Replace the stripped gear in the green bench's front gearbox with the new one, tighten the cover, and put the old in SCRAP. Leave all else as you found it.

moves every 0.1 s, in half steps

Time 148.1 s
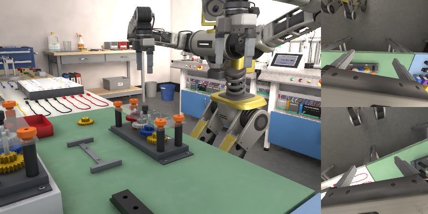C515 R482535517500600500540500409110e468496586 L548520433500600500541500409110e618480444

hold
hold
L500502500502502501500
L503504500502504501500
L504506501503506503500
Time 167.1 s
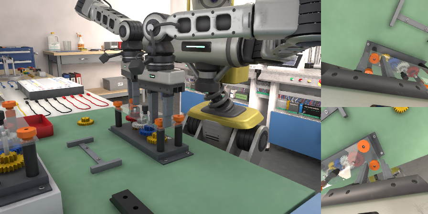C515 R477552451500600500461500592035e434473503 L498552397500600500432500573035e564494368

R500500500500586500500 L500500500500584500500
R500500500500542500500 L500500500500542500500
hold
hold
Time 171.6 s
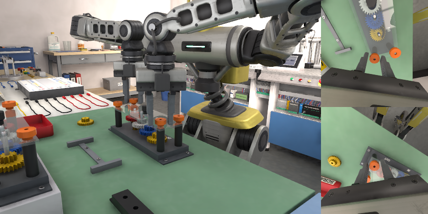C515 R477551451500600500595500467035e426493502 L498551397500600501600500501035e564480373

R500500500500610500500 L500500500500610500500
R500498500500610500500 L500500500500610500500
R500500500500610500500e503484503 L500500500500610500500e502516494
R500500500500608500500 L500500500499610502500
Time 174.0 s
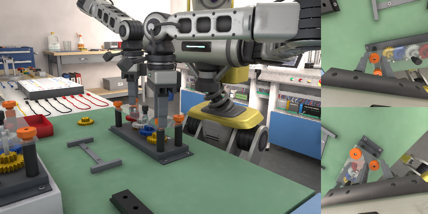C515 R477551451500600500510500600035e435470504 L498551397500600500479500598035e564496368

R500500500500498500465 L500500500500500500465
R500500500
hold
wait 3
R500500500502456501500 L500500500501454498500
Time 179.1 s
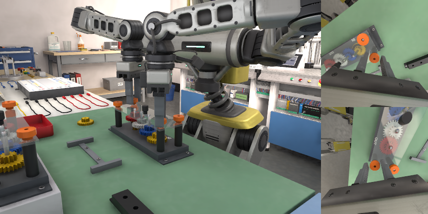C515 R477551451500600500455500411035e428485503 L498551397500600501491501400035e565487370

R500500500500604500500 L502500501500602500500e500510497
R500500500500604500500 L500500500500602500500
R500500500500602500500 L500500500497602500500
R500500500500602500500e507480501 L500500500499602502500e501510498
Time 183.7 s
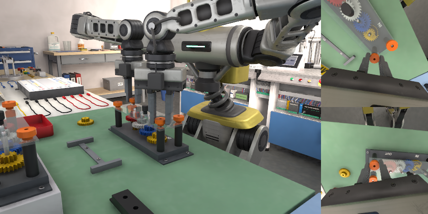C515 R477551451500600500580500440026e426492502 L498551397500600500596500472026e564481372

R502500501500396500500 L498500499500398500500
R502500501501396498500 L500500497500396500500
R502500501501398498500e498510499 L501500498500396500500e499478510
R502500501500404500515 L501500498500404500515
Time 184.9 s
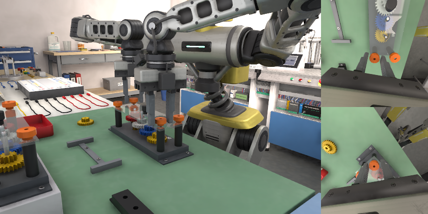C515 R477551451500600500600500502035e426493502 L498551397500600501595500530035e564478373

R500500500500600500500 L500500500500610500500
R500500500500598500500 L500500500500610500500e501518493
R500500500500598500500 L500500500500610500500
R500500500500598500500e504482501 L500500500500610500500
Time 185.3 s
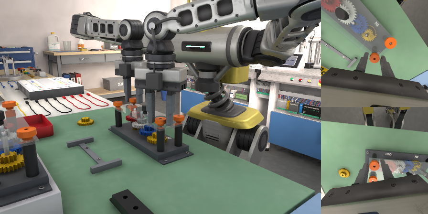C515 R477551451500600500575500434035e426491502 L498551397500600501587501451035e565483371

R500500500500598500500 L500502500498610499500
R500500500500598500500 L500500500499610502500e500512497
R500500500500600500500 L500500500500610500500
R500500500500600500500e506480502 L500500500500610500500
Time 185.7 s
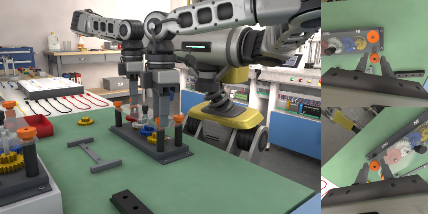C515 R477551451500600500520500402035e427488502 L498551397500600501533501405035e565486370

R500500500500598500500 L500500500500610500500
R500500500500598500500 L500500500499610502500e500510497
R500500500500598500500 L500500500498610499500
R500500500500598500500 L500500500498610499500
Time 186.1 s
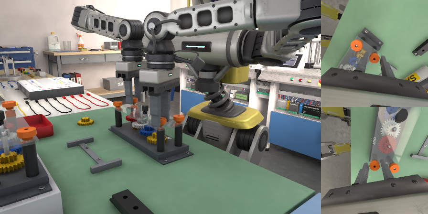C515 R477551451500600500441500419035e428484503 L498551397500600500444500417035e565489369

R500500500500598500500 L500500500500610500500e500510497
R500500500500600500500 L500500500500610500500
R500500500500600500500e509478502 L500500500499610502500
R500500500500598500500 L500502500500610500500
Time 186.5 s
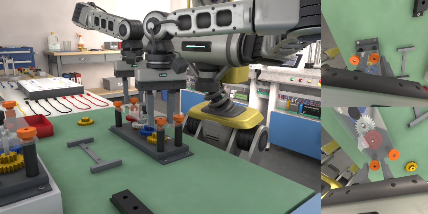C515 R477551451501600500402501480035e429481503 L498551397500600500401500485035e564492369

R500498500500598500500 L500500500500610500500e498508499
R500500500500598500500 L497500500500610500500
R502500501500598500500 L500500500499610502500
R500500500500600500500 L501500498499610502500e501508498
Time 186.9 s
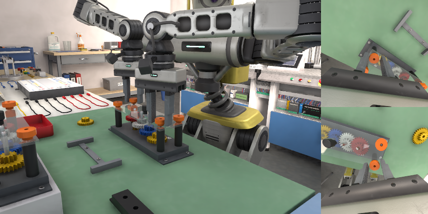C515 R477551451501600500414501551035e431478503 L498551397500600501422499562035e564494368

R500500500502600501500 L500500500500610500500
R500500500502592501500e511476499 L500500500498602499500
R500500500500556500500 L500500500500564500500
R500500500500520500500 L500500500500524500500
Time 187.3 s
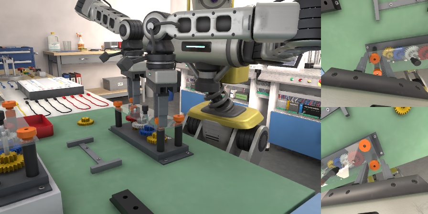C515 R477551451500600500459500591035e433474503 L498551397500600500479499598035e564496368

R500500500 L500500500
R500500500500500500465 L500500500500500500465
hold
hold
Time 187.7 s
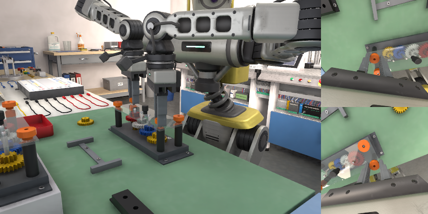C515 R477551451500600500461500592026e433474503 L498551397500600500481500598026e564496368

hold
hold
hold
R500500500500456500500 L500500500500454500500
R500500500500412500500 L500500500500408500500e502488501
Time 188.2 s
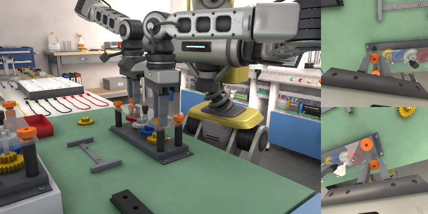C515 R477551451500600500442500581026e433474503 L498551397500600500458500591026e564496368

R500500500500396500500 L500500500500392500500
R501500498500396500500 L500500500500392500500
R501500498500396500500e494516500 L500500500500390500500e503488500
R501500498498396499500 L500500500500390500500
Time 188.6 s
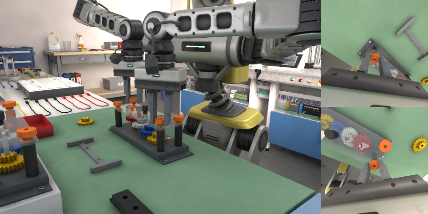C515 R477551451500600500401500517026e431479503 L498551397500600500405500532026e564493368

R501500498498396499500 L500500500500390500500
R501500498500396500500 L500500500502390501500e500488503
R501500498500396500500 L500500500502390501500
R501500498501394498500e494516498 L500500500500390500500
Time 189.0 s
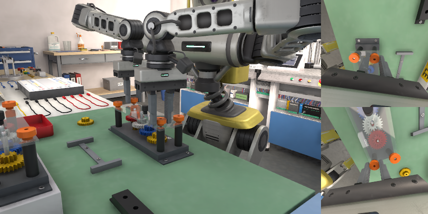C515 R477551451500600500418500443026e429483503 L498551397500600500412500452026e565491369

R503500500501394498500 L500500500500390500500e499486504
R503500500498396499500 L500500500502392501500
R503500500501396498500 L500500500500392500500e500488503
R503500500501394498500 L498500499500390500500
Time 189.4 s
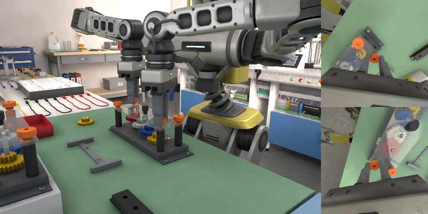C515 R476551451500600500482500402026e428487503 L498551397500600500474500403026e565488370

R503500500501394498500e497512497 L498500499502390501500e500484506
R503500500501396498500 L498500499500390500500
R503500500501396498500 L498500499500390500500
R504500501501396498500e497510497 L498500499502390501500e500484506
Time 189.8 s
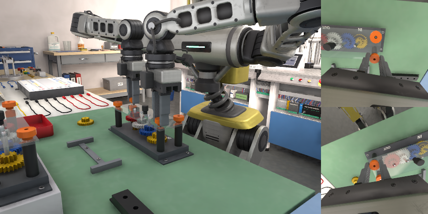C515 R476551451500600500549500413026e427490502 L498551397500600500544500410026e564485371

R504500501501396498500 L498500499500390500500
R504500501501394498500 L498500499500390500500
R503500503501394498500 L498500499500390503500e500484506
R502500501500396500500 L498500499499390502500
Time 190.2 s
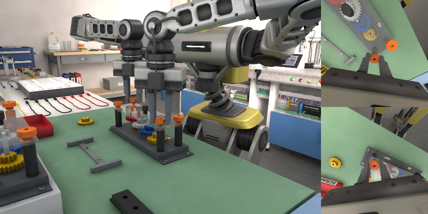C515 R477551450500600499598500482026e426493502 L498551397500600500598500481026e564482372

R502500501502396501500e498508496 L500500497500390500500
R502500501502402501500 L500500497500398500500
R502498501500438500500 L501498498500436500500e502484507
R502496501 L500496500
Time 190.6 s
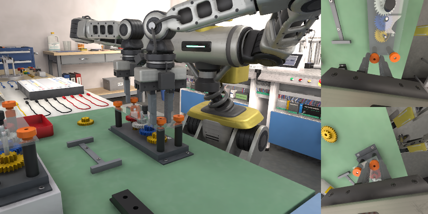C515 R477551451500600500593500537026e426495502 L498550397500600501592500539026e564478373

R502496501500496500500
hold
hold
R500484500501514498500 L501488498499502502500
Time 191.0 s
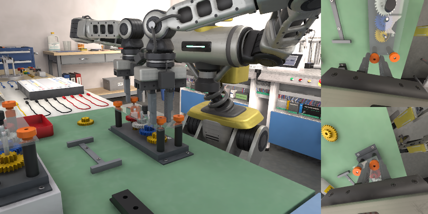C515 R477550451500600500593500537026e426495502 L498550397500600501592500539026e564478374

R500468500501532498500 L501476498499510502500
R502470501500562500500e506470505 L500472500500534500500
R499482502500590500500 L501476498501558498500
R492492509500604500500 L506488492500572500500
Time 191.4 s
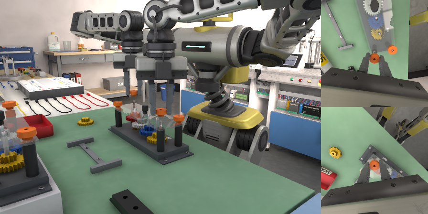C515 R477545451500600500600500495026e427490503 L498545397500600501599500516026e566477373

R485500521500606500500 L513498482500576500500
R473510538500606500500e495494553 L526510467498578499500e532520487
R463522550500606500500e492502572 L537520450498578499500e548526486
R459538555500606500500e492518577 L542538444500576500500e553538484
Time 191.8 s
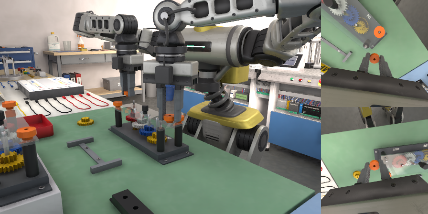C515 R470548460500600499559500419026e426489514 L504547388500600500588500453026e572482370

R462554554501606498500e495530574 L539556444500574500500e548542486
R468562544501606498500e498530561 L530566455498574499500
R479564532502606501500 L521568468498576499500
R489560517502606501500 L513564482500578500500
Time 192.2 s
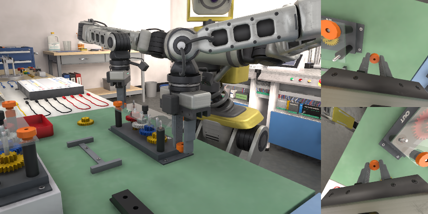C515 R464561468500600501483501401026e425496527 L511562380500600501549500413026e580491368

R495552506500606500500 L506556492500580500500
R499544502500606500500 L501544498499578502500
R500536500499602502500e498514493 L499534502499572502500e497512497
R500526500499580502500e500506494 L499522502500548500500
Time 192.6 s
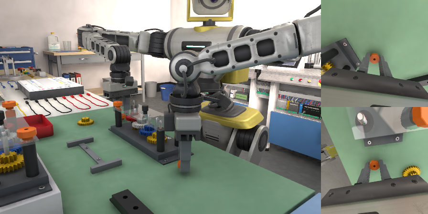C515 R464570469500600500420500440026e424501527 L511571379500600500497500400026e580497367

R500516500500552500500 L500514500500524500500
R500508500500526500500 L500506500500510500500
hold
R500500500500502500500
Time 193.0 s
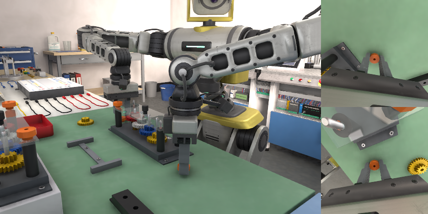C515 R464572469500600500411500455026e424501527 L511572379500600500490500401026e579497366

hold
hold
R500500500500500500515 L500502500500500500515
R500500500500500500512 L500502500500500500512
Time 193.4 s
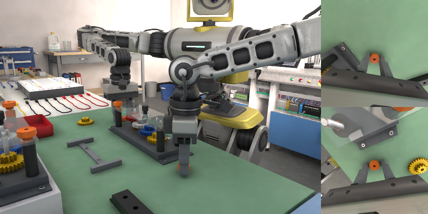C515 R464572469500600500410500455041e424501527 L511572379500600500490500401040e579497366

hold
hold
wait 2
R500486500500508500500 L500480500500514500500
R500468500500520500500 L500458500500534500500
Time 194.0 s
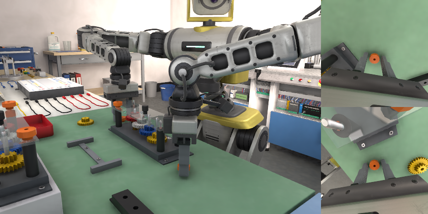C515 R464571469500600500409500458038e424501527 L511571379500600500486500401038e579497367

R500448500500550500500 L500442500500566500500
R500436497500580500500 L500436503500594500500e509476505
R500430487500594500500 L500434513500608500500e506474505
R502430473500596500500 L498434527500612500500e500474506
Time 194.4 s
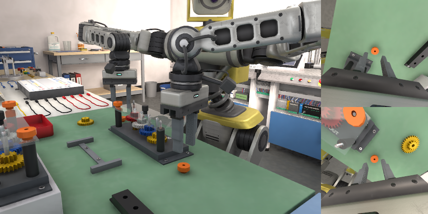C515 R464558468500600500400500508038e425495528 L511557380500600501431500428038e581492367

R503434453501596498500 L497436547500612500500
R503440437503598500500e508450438 L497442563498610499500
R504456427502598501500e512450429 L496458570498610499500
R505472426500596500500e514462431 L495474571500610500500
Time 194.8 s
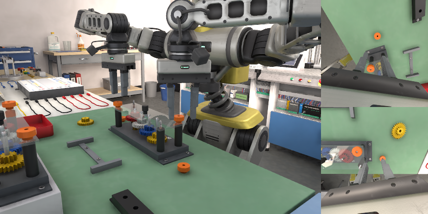C515 R465546457500600500425500566038e427485516 L510546391500600500400500493038e578488369

R503488434500596500500e513474441 L496488564500610500500
R503498447499598502500e514478452 L497500553500610500500
R503512466499598502500e510486469 L497512534500610500500
R501522480498596499500e507492482 L497520519500610500500
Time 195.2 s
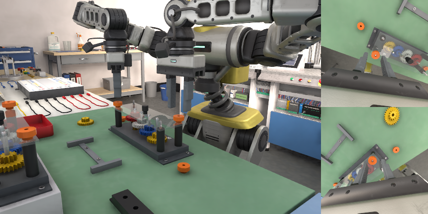C515 R466544444500600500497500600038e429481505 L509544404500600500435500576038e572488369

R499530492500596500500 L499528507500610500500
R500532500500592500500 L500530503500606500500
R502526501499570502500 L502528501500582500500e498520496
R500516500500542500500 L500520500500556500500e500510497
